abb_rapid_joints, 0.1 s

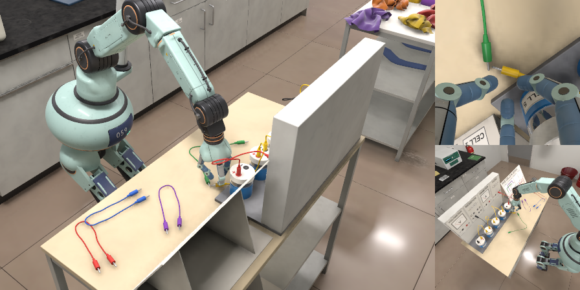R joints 18 36 81 11 50 -40, 547 -161 52, 7 8 -99, 96 25 9, 28, tips 0 -22 147, 19 11 146, -19 11 147. Torso joints 205. Base. Camera 1028 -1092 984, -37 70 -61, 88 48 2
MoveAbsJ [18.2,36.2,81.4,11.4,50.5,-39.8], vmax, fine, tool0;
g_MoveTo 27.6;
Set_thumb [0.0,-22.0,146.6];
Set_index [19.0,10.9,146.3];
Set_middle [-18.7,10.7,146.9];
Set_torso [205.0];
Set_base [0.0,0.0,0.0];

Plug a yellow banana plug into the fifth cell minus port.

MoveAbsJ [16.6,36.2,82.4,9.0,49.3,-30.5], vmax, fine, tool0;
Set_thumb [0.0,-22.7,147.0];
Set_index [19.2,10.9,146.2];
Set_middle [-18.6,10.6,147.0];
